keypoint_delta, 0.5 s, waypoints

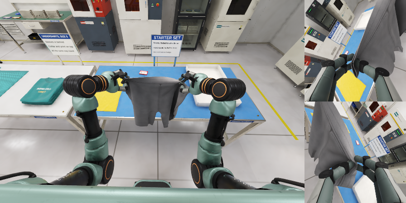R 146 378 426, -36 54 76, 42 -64 65, 0, tips 0 -10 143, 12 5 143, -12 6 144. L -127 374 430, 40 54 74, 39 63 -67, 0, tips 0 5 142, 12 -8 145, -12 -7 145. Base. Head 1 51. Camera 876, 0 78 62, 100 0 0

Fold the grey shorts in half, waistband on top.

R501553500501502500501502500t500516492i500491496m500490495 L499553500501500499501500499t500486492i500513494m500513494 B500500500
